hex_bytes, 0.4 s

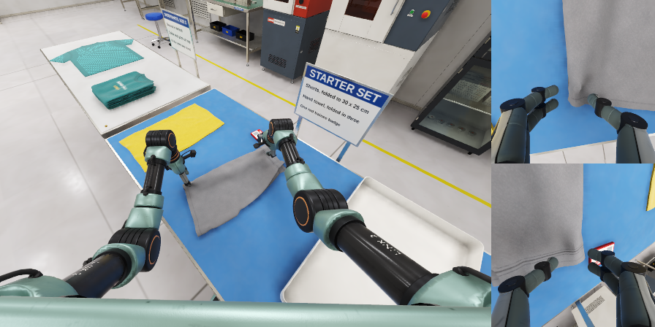R 93 636 601, -13 88 45, -47 -46 76, 44, tips 0 -31 146, 12 30 147, -12 30 147. L -251 652 436, 8 100 5, 50 0 -87, 43, tips 0 31 146, 12 -30 147, -12 -30 147. Base. Head 1 51. Camera 714, 0 78 62, 100 0 0

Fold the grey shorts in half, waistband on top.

8088016E789282D806A688008008008008008008008008008167E671D81388F801A84800800800800800800800800800800800800800800
